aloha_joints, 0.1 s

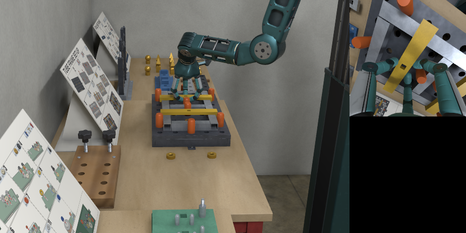R joints 31 7 85 -42 -69 -115, 371 -279 35, 0 -14 -99, -1 99 -14, 33, tips 0 -33 153, 18 11 150, -18 10 150. Torso joints 837. Base. Camera 483 1304 599, -4 -93 -37, -100 4 1
[0.550, 0.124, 1.490, -0.740, -1.199, -2.001, 0.22, 0.000, -0.033, 0.153, 0.018, 0.011, 0.150, -0.018, 0.010, 0.150, 0.837, 0.000, 0.000, 0.000]

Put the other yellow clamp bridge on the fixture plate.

[0.550, 0.120, 1.508, -0.736, -1.210, -2.011, 0.39, 0.000, -0.037, 0.152, 0.033, 0.019, 0.153, -0.033, 0.019, 0.153, 0.837, 0.000, 0.000, 0.000]
